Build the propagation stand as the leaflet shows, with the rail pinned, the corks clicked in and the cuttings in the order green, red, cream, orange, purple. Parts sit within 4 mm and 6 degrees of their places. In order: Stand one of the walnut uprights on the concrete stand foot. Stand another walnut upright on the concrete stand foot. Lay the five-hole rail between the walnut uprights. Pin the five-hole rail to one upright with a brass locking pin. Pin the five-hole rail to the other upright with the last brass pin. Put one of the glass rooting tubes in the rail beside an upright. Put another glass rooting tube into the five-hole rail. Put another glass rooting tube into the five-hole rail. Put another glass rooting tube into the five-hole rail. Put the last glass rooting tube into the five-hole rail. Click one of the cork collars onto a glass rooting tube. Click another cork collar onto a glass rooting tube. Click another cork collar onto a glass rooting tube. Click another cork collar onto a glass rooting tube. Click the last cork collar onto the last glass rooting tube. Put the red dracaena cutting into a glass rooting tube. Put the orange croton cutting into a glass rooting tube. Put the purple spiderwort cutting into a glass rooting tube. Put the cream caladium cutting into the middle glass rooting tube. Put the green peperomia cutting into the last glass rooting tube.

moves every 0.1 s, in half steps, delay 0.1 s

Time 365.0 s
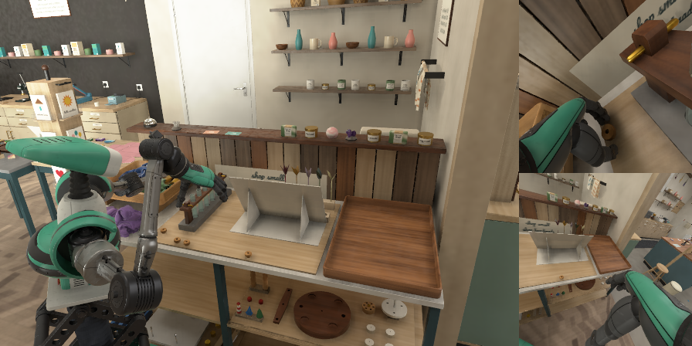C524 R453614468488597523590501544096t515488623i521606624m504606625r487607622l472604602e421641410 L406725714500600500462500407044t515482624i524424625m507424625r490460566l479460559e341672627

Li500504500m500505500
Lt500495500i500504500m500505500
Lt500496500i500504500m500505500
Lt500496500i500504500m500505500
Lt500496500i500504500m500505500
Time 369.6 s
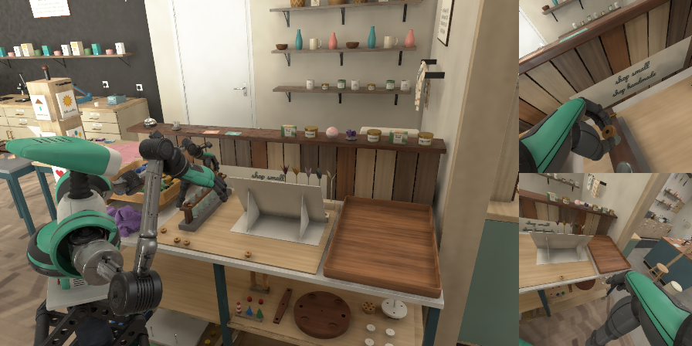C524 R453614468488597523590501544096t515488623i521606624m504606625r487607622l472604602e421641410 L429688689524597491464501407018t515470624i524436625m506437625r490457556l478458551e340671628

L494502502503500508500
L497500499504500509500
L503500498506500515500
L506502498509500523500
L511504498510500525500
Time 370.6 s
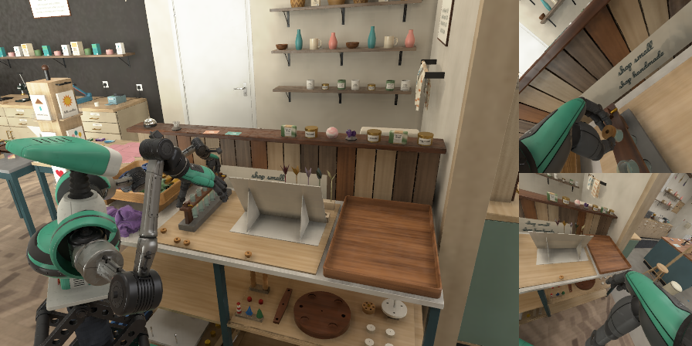C524 R453614468488597523590501544096t515488623i521606624m504606625r487607622l472604602e421641410 L430690689498600501464500407018t515469624i524436625m506437625r490457556l478458551e350666626

L500508500
L500506500
hold
hold
L500500500
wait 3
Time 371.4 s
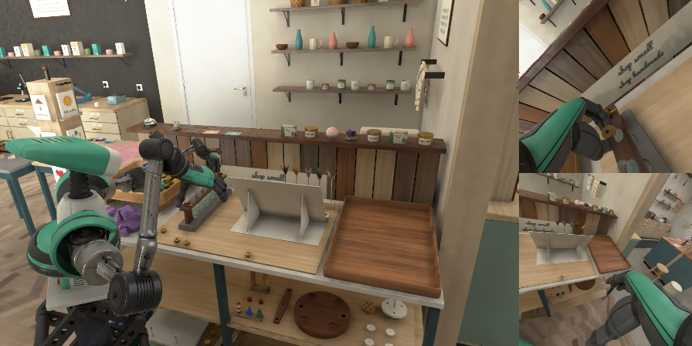C524 R453614468488597523590501544096t515488623i521606624m504606625r487607622l472604602e421641410 L430690689498600501464500407018t515469624i524436625m506437625r490457556l478458551e350666626

L500500500
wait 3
Lt501492498i499502500
Lt500497499i500501500m500502499
Lt500501500i500499500m500499500
Lt500501500
Lt500502500i500498500m500498500
Lt500502500i500498500m500498500
Lt500505500i500495500m500495500
Lt500510500i500489500m500489500r500500503l500501501
Lr500501504l501502505
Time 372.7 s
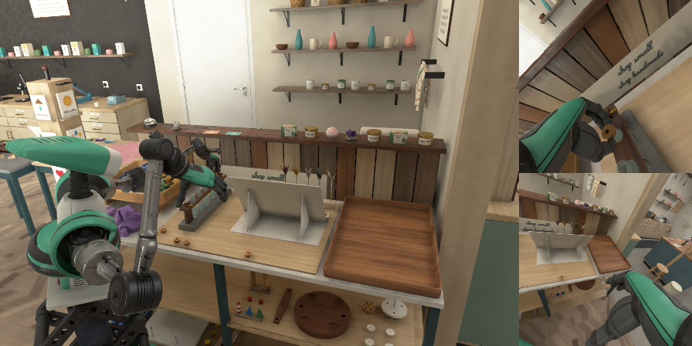C524 R453614468488597523590501544096t515488623i521606624m504606625r487607622l472604602e421641410 L430690689498600501464500407025t515473624i524433625m506434625r490457556l478458551e350666626

Li500495500r500502507l501501504
Lt500503500r500501504l501501503
Lr500500503l501502503
Lr500500502l501502503
Lr500500502
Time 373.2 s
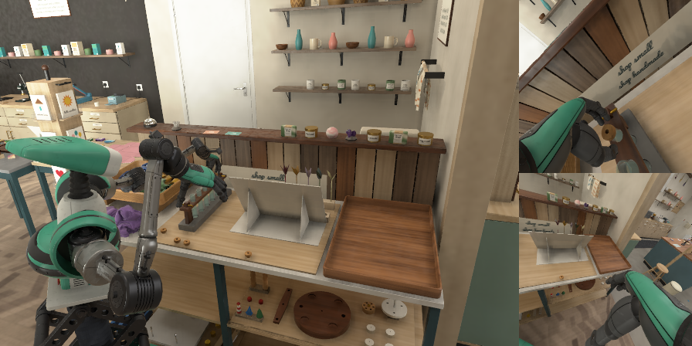C524 R453614468488597523590501544096t515488623i521606624m504606625r487607622l472604602e421641410 L430690689498600501464500407043t515482624i524424625m506424625r490458562l479461556e350666626

Lr500500502
Lr500501501l500499501
Lr500501501
L500498500r500501501
L500480500l500500501
L499460498l500500501
L497454495501508497500
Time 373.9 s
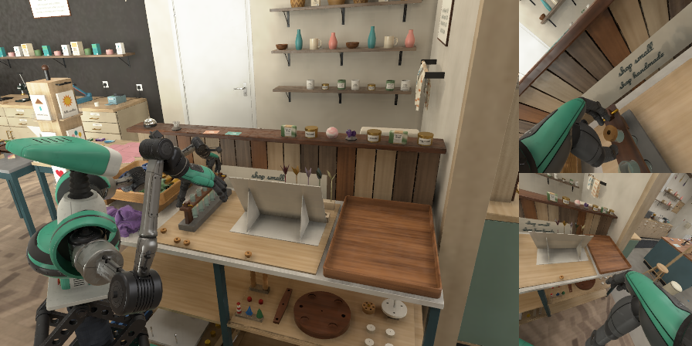C524 R453614469488597523590501544096t515488623i521606624m504606625r487607622l472604602e421641410 L430686689498600501464500407044t515483624i524424625m506424625r490460566l479461559e351665626

L493460493501520497500
L479474487498534497500
L468488478497544495500
L458498470498552494500
L454502461500556493500
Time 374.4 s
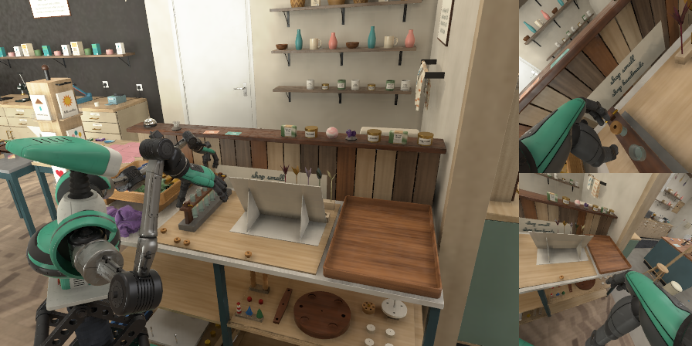C524 R453614469488596523590501544096t515488623i521606624m504606625r487607622l472604602e421641410 L425680685502600500440501420044t515483624i524424625m506424625r490460566l479461560e342666629

L450506454500558493500
L446510449498560494500
L447512447498560494500
L447514444500560493500
L448516441501560494500
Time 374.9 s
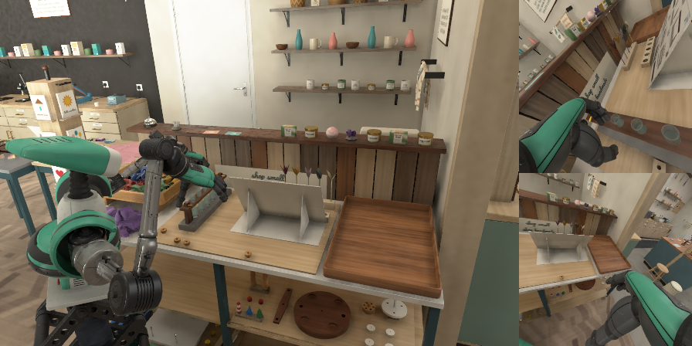C524 R453614468488596523590501544096t515488623i521606624m504606625r487607622l472604602e421641410 L411683670509600499405508469044t515483624i524424625m506424625r490460566l479461560e314670630

L449516440502560496500
L451516439502560496500
L453518438502560496500
L451522434503560498500
L449522433503560498500
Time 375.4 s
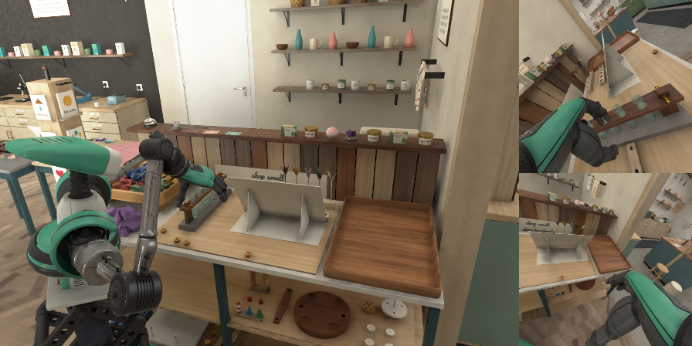C524 R453614468488596523590501544096t515488623i521606624m504606625r487607622l472604602e421641410 L399687654512599498403512519044t515483624i524424625m506424625r490460566l479461560e303672627

L452522433504562499500
L455522434506562501500
L457524430504560502500
L458528427505560504500
L459530426505560504500
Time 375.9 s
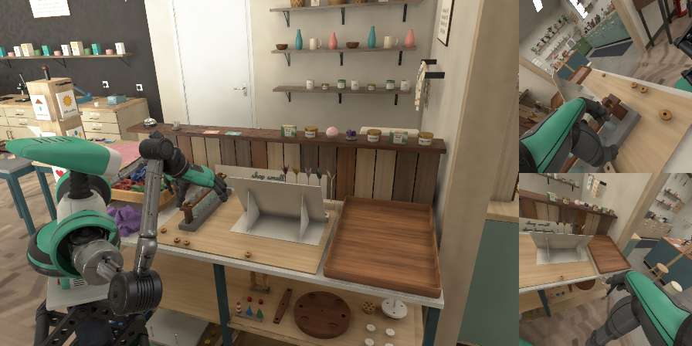C524 R453614468488597523590501544096t515488623i521606624m504606625r487607622l472604602e421641410 L387693636511599498428510569044t515483624i524424625m506424625r490460566l479461560e299679623

L459532426506560505500
L462540429505558507500e486490500
L465546432504556509500e482470510
L471552443504552509500e492474510
L478556457503544508500e502490506
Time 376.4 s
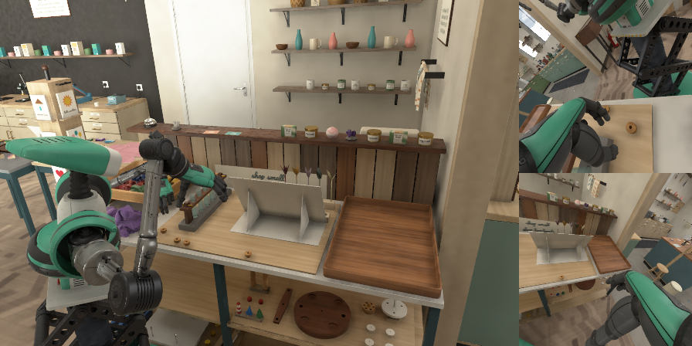C524 R453614468488597523590501544096t515488623i521606624m504606625r487607622l472604602e421641410 L376705615504600500479501598044t515483624i524424625m506424625r490460566l479461560e295677623

L486556473502532506500
L494550485501522504500
L498532494499512503500
hold
hold
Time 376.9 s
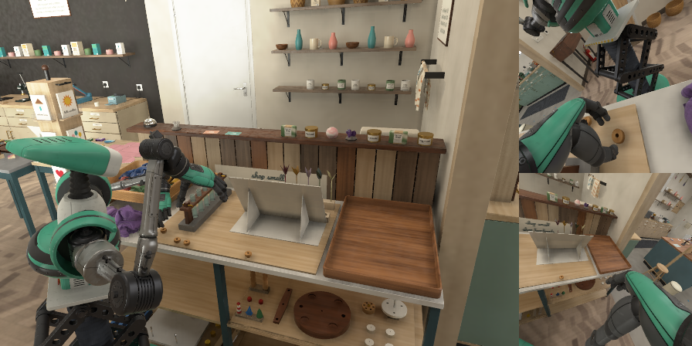C524 R453614469488597523590501544096t515488623i521606624m504606625r487607622l472604602e421641410 L374715611500600500497500600044t515483624i524424625m506424625r490460566l479461560e297677623

hold
L499516498
L499532498500498500500
L498534501
L498528501
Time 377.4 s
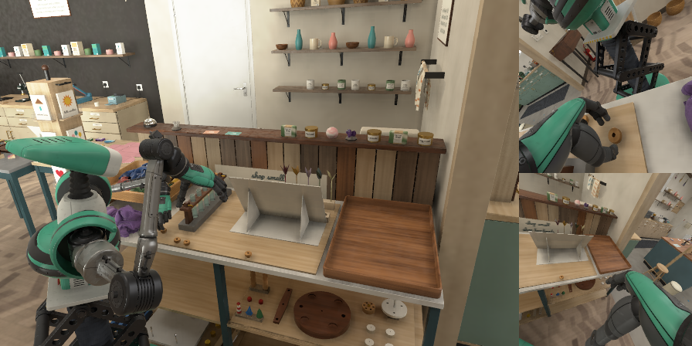C524 R453614468488597523590501544096t515488623i521606624m504606625r487607622l472604602e421641410 L374720611500600500496500600044t515483624i524424625m506424625r490460566l479461560e296679622

L500526500
L500522500
L500512500
hold
hold
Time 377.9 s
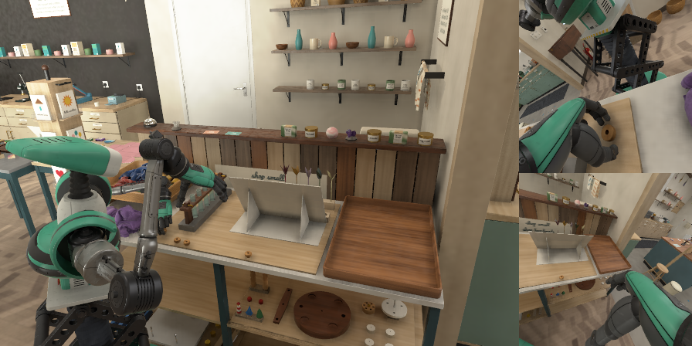C524 R453614468488597523590501544096t515488623i521606624m504606625r487607622l472604602e421641410 L374725611500600500496500600044t515483624i524424625m506424625r490460566l479461560e296680621

hold
Lt500495500i500504500m501505500
hold
Lt500495500
Lt500495500i500504500m500505500
Lt500496500m500505500
Lt500496500i500504500m500505500
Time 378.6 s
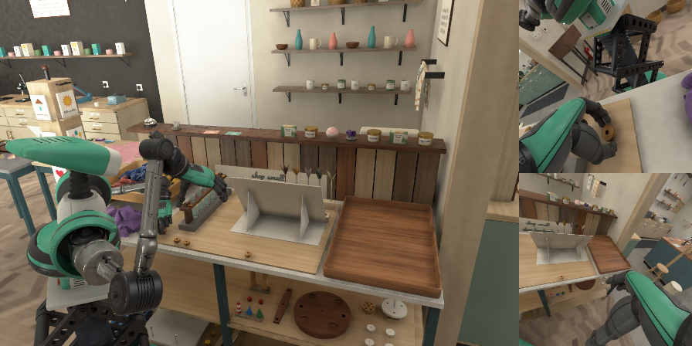C524 R453614468488597523590501544096t515488623i521606624m504606625r487607622l472604602e421641410 L374725611500600500496500600033t515477625i524428625m507430625r490460566l479461560e296680621

Lt500495500i500504500m500505500
Lt500495500m500505500
Lt500500499i500504501m499500500
Lt500501500m500499500
Li500505500
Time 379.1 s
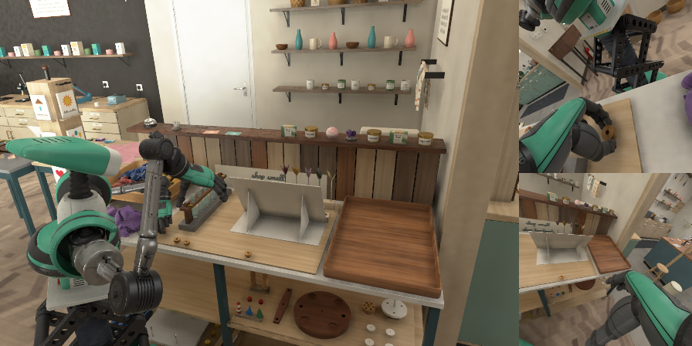C524 R453614468488597523590501544096t515488623i521606624m504606625r487607622l472604602e421641410 L374725611500600500496500600025t515474625i524434625m507435626r490460566l479461560e296680621

Lt500496499i499501499m500502499
Lt501490498i499502499m500505499r500500499l500499499
Lt501487497i499503499m500506498r500500497l501500497
hold
Lt500494499m500504499r500500497l501499497
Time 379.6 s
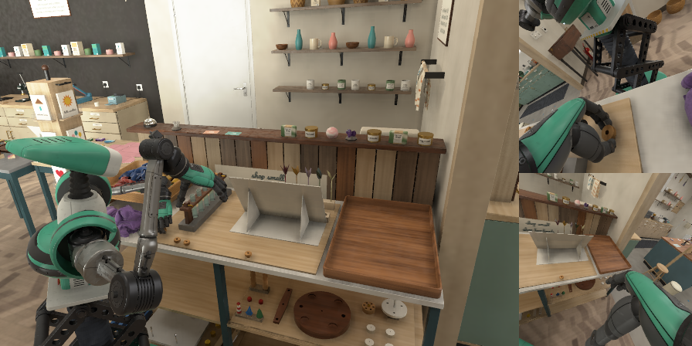C524 R453614468488597523590501544096t515488623i521606624m504606625r487607622l472604602e421641410 L374725611500600500496500600022t515472624i524435626m507435625r490460564l479461558e296680621

Lr500500497l501500497
hold
Li500503499r500500497l500500498
hold
L500486500
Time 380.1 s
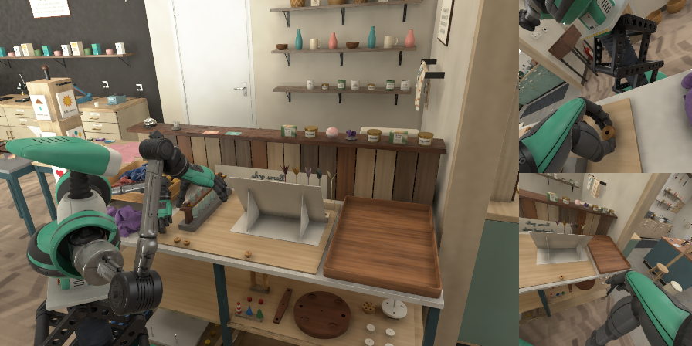C524 R453614468488597523590501544096t515488623i521606624m504606625r487607622l472604602e421641410 L374725611500600500496500600021t515472624i524437625m507436625r490460560l479461554e296680621

L500466500500498500500r500499498l500499499
L503444508502492499500
L509428520504480495500
L516424535505470494500t500492499m499504499r499498499l500499499
L523426545505466494500t500491498i499504499
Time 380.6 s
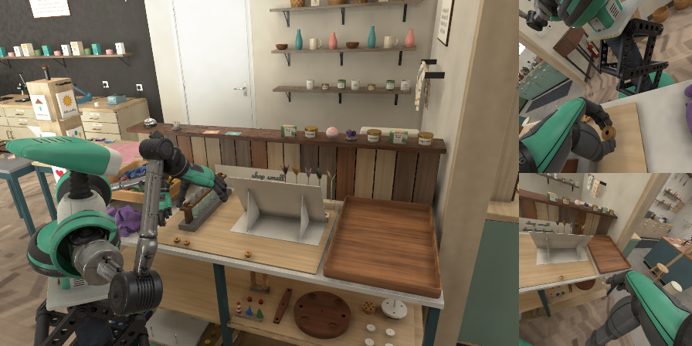C524 R453614468488597523590501544096t515488623i521606624m504606625r487607622l472604602e421641410 L376712614503600502485498599021t515472624i524437625m507436625r490459558l479459553e295676623

L530430552504464492500t500493498i499503499
L537434555504464492500
L544440557505464494500t501493498i500504499m500504498
L547444558505464494500t501491498r500500499l500500499
L553448560504464492500t501490498i500505499m500505498
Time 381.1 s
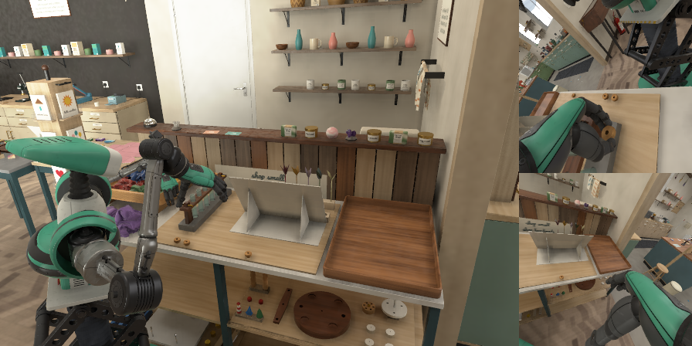C524 R453614468488597523590501544096t515488623i521606624m504606625r487607622l472604602e421641410 L384695628507599508456496590020t515471624i523437625m506437625r490457557l478459552e298671626

L558452564503464493500
L562456567504464495500
L567460566505462494500r500499499
L571464565505462494500
L573468569507464493500
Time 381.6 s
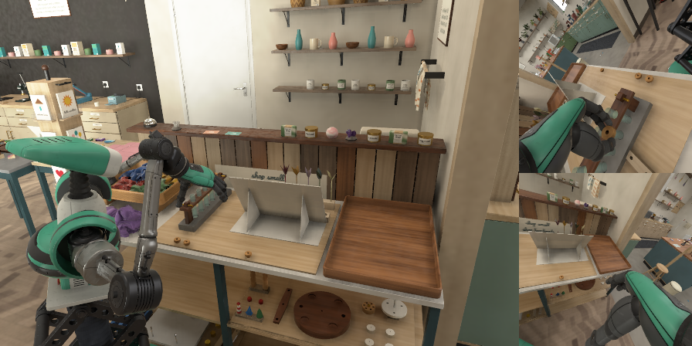C524 R453614469488597523590501544096t515488623i521606624m504606625r487607622l472604602e421641410 L400682645508599513428496569019t515471624i524437625m506437625r490457556l478459551e310665631

L574472573507464493500
L572478574507464493500
L567488570509464492500
L559500566512466492500
L545516552511472495500
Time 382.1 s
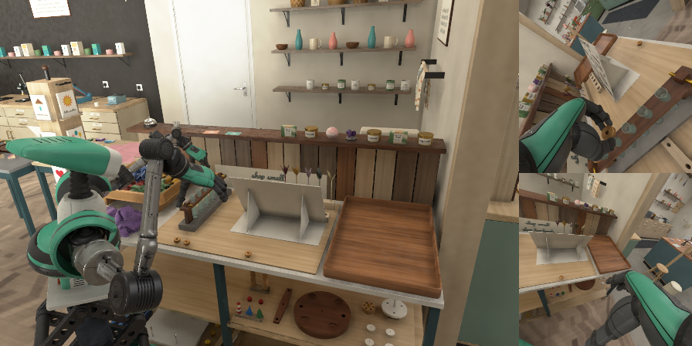C524 R453614469488597523590501544096t515488623i521606624m504606625r487607622l472604602e421641410 L419675666507598520409499541018t515470624i524437625m506437625r490457556l478459551e330665632

L526532531509480496500
L512540514507490495500
L503540505503496498500
L500530500t500494498i499503499m500503499
L499514498r500500501
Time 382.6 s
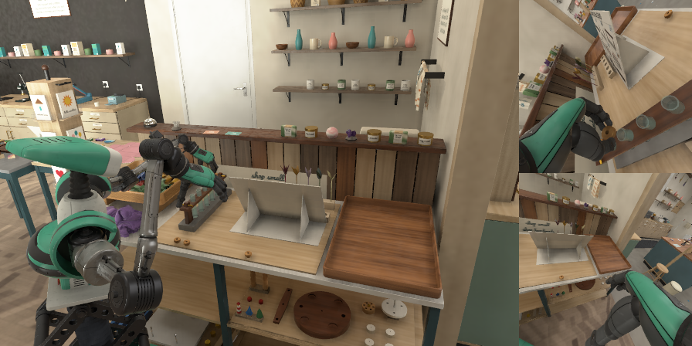C524 R453614469488597523590501544096t515488623i521606624m504606625r487607622l472604602e421641410 L426684674507596527403500525018t515470624i524437625m506437625r490457556l478459551e333668631

Ll501500501
Lt500494499r500501501
hold
hold
hold
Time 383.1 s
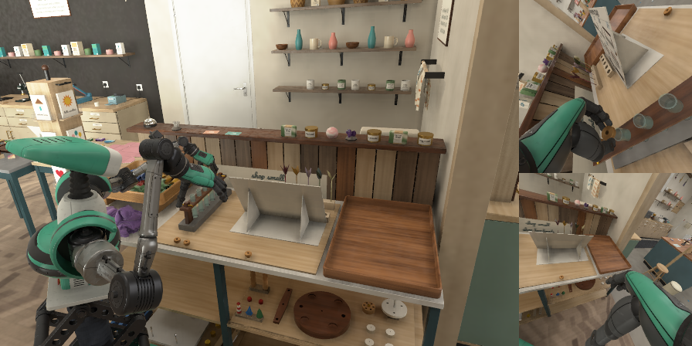C524 R453614468488597523590501544096t515488623i521606624m504606625r487607622l472604602e421641410 L426685674507596527403500525019t515471624i524437625m506437625r490458557l478459552e333668631

L502502499
hold
hold
hold
L498502501
L497506499
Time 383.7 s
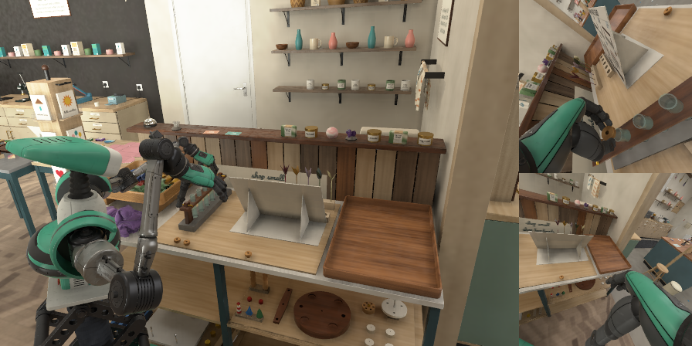C524 R453614468488597523590501544096t515488623i521606624m504606625r487607622l472604602e421641410 L426685674507596527403500525019t515471624i524437625m506437625r490458557l478459552e333668631

L497508499
L497508499
L497508499
L499508498499500498500
L499504496497500499500
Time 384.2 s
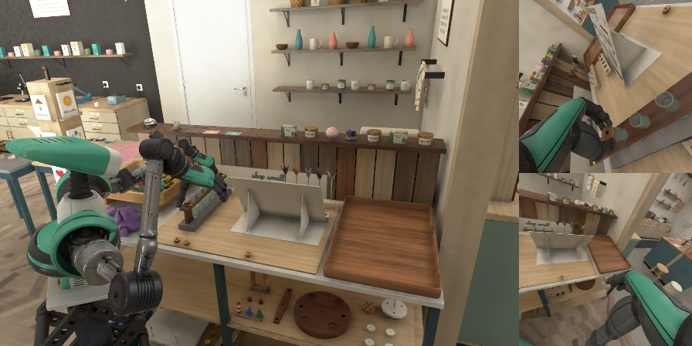C524 R453614468488597523590501544096t515488623i521606624m504606625r487607622l472604602e421641410 L425687674507596527403500525019t515471624i524437625m506437625r490458557l478459552e332669630

L498502497494500502500
L499500498489500502500
L501502502483500504500
L503502505477500506500
L503504508474500508500
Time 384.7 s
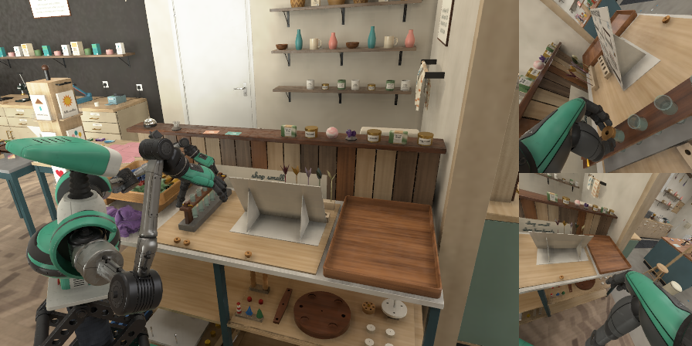C524 R453614468488597523590501544096t515488623i521606624m504606625r487607622l472604602e421641410 L425688673505598517403501525019t515471624i524437625m506437625r490458557l478459552e334668630

L502506511474500508500
L503506508482500505500t500491498m500504499
L501504502492500503500m500504498r500499499l500500499
L498504501
L498506501t500494499m500503499
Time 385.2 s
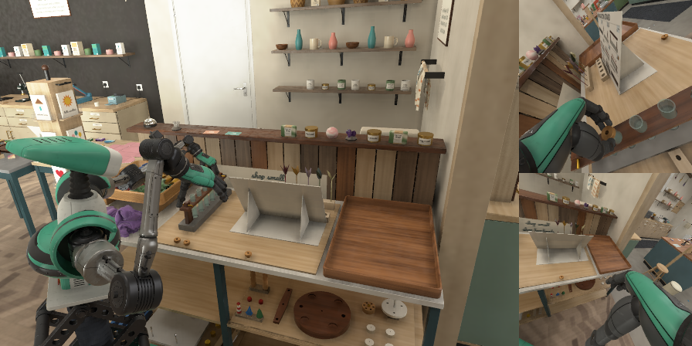C524 R453614468488597523590501544096t515488623i521606624m504606625r487607622l472604602e421641410 L425690674500600500403500525019t515471624i524437625m506437625r490457557l478459552e344664629

L500506500t501493498
Lt501492498m500504499
Lt501490497i499504499
hold
L500500500
Lt501491498i500504499
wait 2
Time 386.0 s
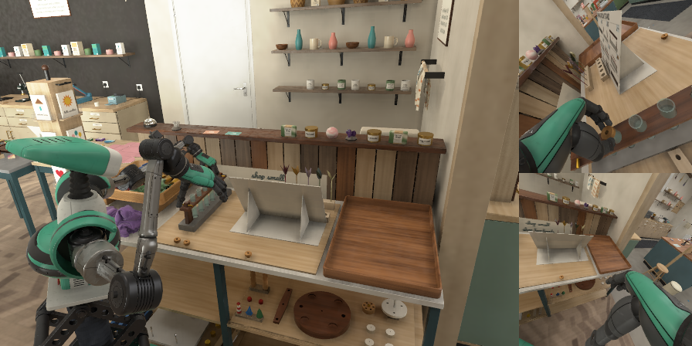C524 R453614468488597523590501544096t515488623i521606624m504606625r487607622l472604602e421641410 L425690674500600501403500525018t515470624i524437625m506437625r490457556l478459551e344664629

hold
L500500500
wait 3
Lt501494499i499503500m500503499
Lt500499500i500501500m500501500
Lt500501500i500499500m500499500
Lt500501500i500498500m500498500
Lt500501500i500497500m500497500
Lt500502500i500497500m500497500
Lt500507500i500493500m500493500r500501502l500501501
Lt501512500i500490500m500490500r500500504l501503503
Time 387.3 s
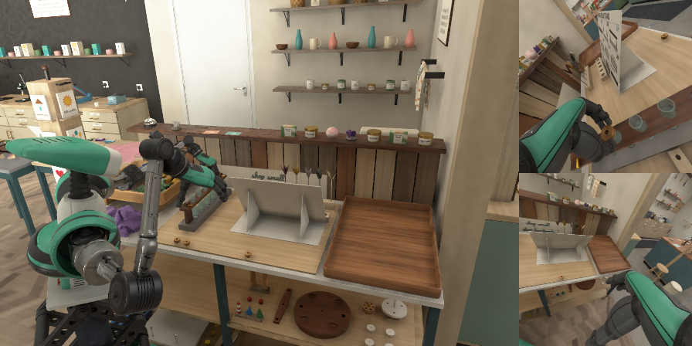C524 R453614469488597523590501544096t515488623i521606624m504606625r487607622l472604602e421641410 L425690674500600501403500525025t514474624i524434625m506434625r490457556l478459551e344664629

Lt501509500m500491500r500501505l501502505
Lt500504500i500495500r500501503
Lr500503504
Lr500502503l500499503
Lr500502503
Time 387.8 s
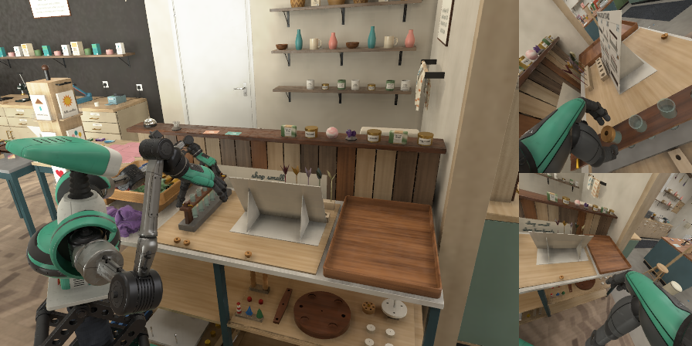C524 R453614468488597523590501544096t515488623i521606624m504606625r487607622l472604602e421641410 L426690674500600501403500525044t515483624i524424625m506424625r490460563l479461557e344664629

Lr500500502l500500502
Lr500500502l500500502
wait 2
L498476501
L498452501500502500500
L499432498500506500500
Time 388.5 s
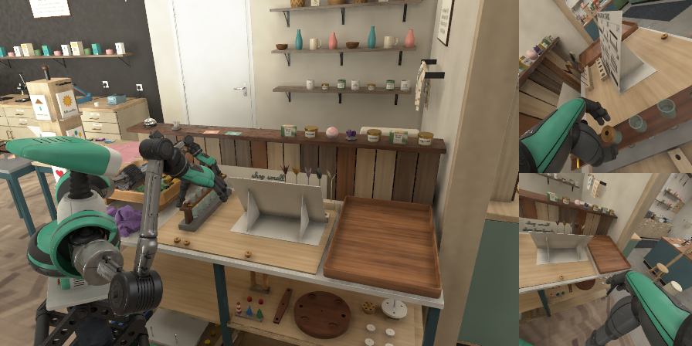C524 R453614469488597523590501544096t515488623i521606624m504606625r487607622l472604602e421641410 L425688674500600501403500525044t515483624i524424625m506424625r490460566l478460560e344663629

L499418491498512501500
L494406470496524505500
L487408446496538508500
L481428426495550511500
L476454412493556512500
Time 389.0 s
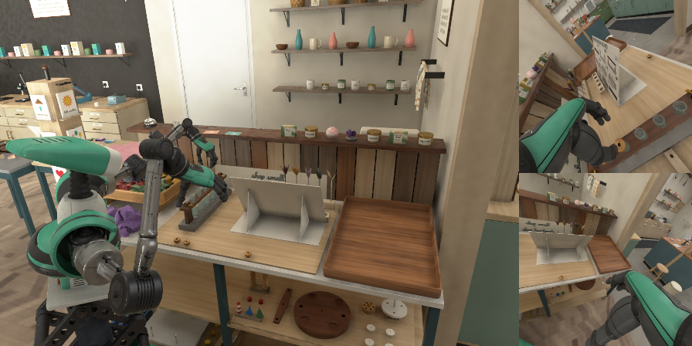C524 R453614469488597523590501544096t515488623i521606624m504606625r487607622l472604602e421641410 L424666668498600499409498542044t515483624i524424625m506424625r490460566l478460560e351650628

L474476404492558510500e496502501
L471492401494558509500e470500513
L465510398492558510500e456500518
L460524394491558508500e456504518
L458536393490558507500e457506515
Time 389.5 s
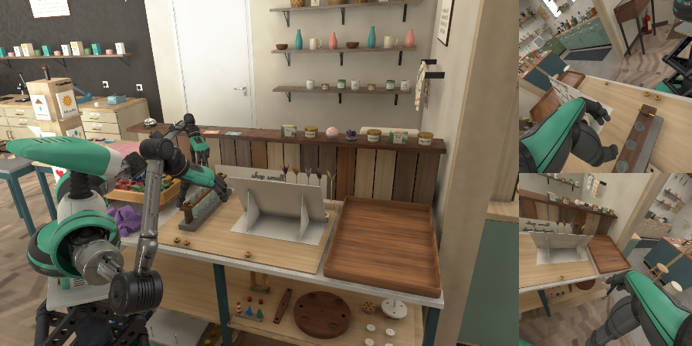C524 R453614469488597523590501544096t515488623i521606624m504606625r487607622l472604602e422641410 L415661639487599499449494586044t515483624i524424625m506424625r490460566l478460560e345649631

L457546391490558507500e462506511
L455560395493554507500e467514508
L457572398495550506500e476526504
L462582405493548505500e486534500
L465590413493544505500e492536498
